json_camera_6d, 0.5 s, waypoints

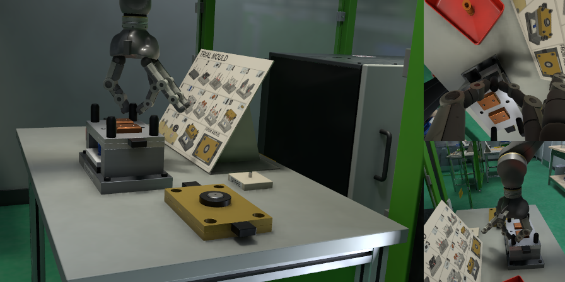R -185 -86 1217, -5 97 22, 99 8 -12, 13, tips 0 -20 175, 30 119 162, 0 17 177, -30 119 162. Camera 340, 5 -97 -22
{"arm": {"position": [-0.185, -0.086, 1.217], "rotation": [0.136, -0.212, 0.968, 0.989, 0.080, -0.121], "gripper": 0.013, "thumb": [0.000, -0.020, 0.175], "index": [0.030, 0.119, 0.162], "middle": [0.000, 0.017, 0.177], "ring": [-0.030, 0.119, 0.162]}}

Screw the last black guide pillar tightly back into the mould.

{"arm": {"position": [-0.185, -0.086, 1.217], "rotation": [0.938, -0.029, 0.345, 0.342, 0.228, -0.912], "gripper": 0.000, "thumb": [0.000, 0.009, 0.160], "index": [0.030, 0.109, 0.169], "middle": [0.000, -0.026, 0.151], "ring": [-0.030, 0.106, 0.172]}}
